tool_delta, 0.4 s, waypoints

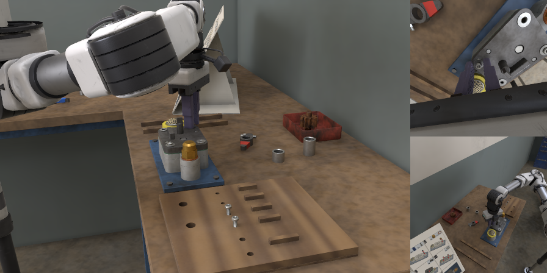R -39 304 887, 0 100 0, -37 0 -93, 18. Base. Camera 383, -1 36 93, 100 3 0

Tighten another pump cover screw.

R500500499500500400500 B500500500
